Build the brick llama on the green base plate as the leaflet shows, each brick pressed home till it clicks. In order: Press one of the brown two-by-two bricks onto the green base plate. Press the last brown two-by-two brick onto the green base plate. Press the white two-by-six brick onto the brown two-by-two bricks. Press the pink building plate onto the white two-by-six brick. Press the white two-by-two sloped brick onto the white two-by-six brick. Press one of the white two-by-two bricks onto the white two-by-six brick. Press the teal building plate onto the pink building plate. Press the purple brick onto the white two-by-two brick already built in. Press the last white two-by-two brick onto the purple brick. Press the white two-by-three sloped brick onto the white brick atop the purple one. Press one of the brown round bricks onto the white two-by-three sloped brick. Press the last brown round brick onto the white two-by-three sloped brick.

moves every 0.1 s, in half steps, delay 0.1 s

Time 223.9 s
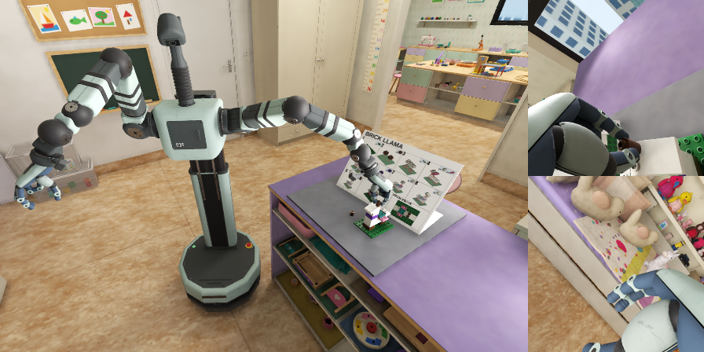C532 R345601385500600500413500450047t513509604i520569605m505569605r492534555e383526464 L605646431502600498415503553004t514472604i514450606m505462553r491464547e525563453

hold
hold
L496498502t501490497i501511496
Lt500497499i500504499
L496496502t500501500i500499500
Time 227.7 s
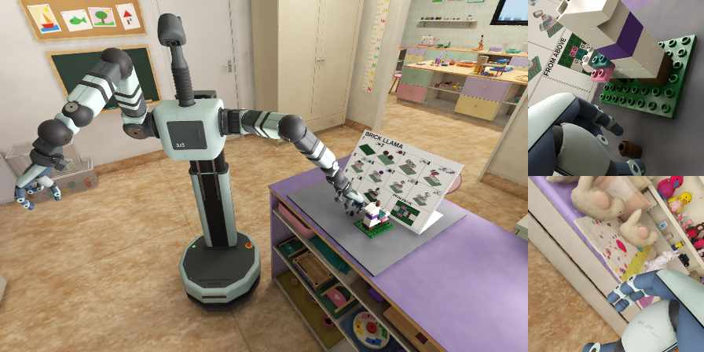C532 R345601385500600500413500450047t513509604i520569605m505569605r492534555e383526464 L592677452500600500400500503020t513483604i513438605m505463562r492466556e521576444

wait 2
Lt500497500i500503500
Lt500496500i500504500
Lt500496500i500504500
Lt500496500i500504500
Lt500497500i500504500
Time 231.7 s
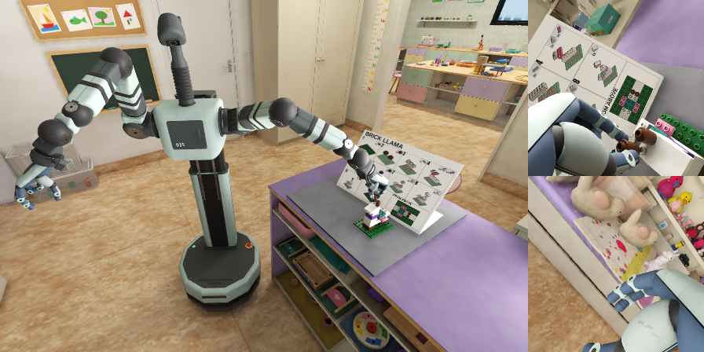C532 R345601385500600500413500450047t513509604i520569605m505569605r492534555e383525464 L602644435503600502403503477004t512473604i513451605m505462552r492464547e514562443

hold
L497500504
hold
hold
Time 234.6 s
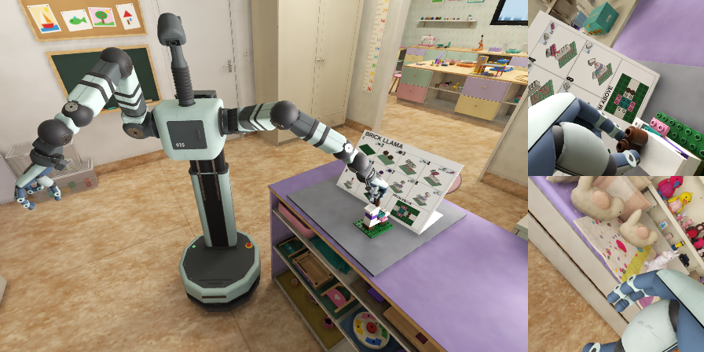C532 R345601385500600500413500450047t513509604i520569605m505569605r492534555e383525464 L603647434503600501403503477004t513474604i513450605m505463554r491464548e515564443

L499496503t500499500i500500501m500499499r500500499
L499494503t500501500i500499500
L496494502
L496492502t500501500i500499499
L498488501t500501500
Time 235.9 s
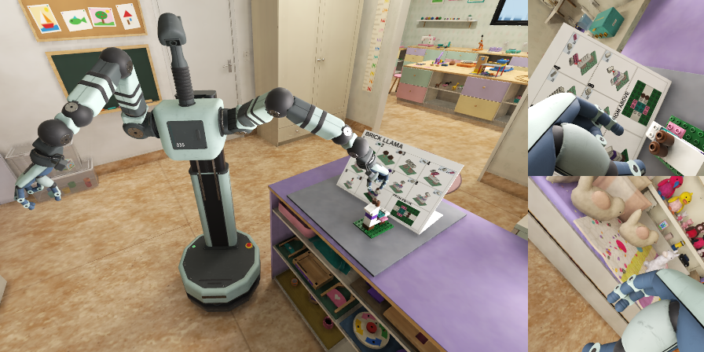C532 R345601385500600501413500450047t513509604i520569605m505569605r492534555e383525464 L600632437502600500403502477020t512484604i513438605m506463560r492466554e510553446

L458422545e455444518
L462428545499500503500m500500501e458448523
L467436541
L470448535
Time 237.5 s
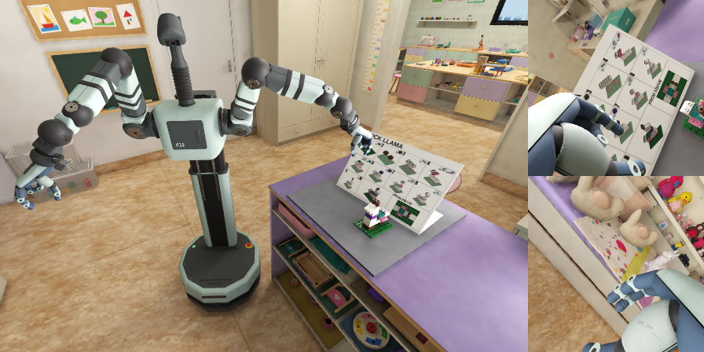C532 R345601385500600500413500450047t513509604i520569605m505569605r492534555e383526464 L586606453500600500403500477020t512484604i513438605m506463562r492466555e494534454

hold
hold
hold
hold
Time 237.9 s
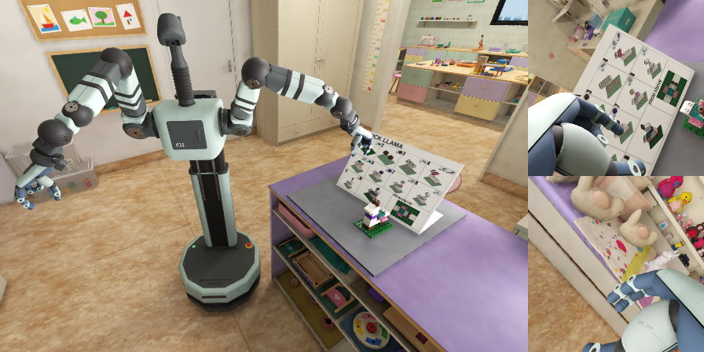C532 R345601385500600500413500450047t513509604i520569605m505569605r492534555e383526464 L586606453500600500403500477020t512484604i513438605m506463562r492466555e494534454

done
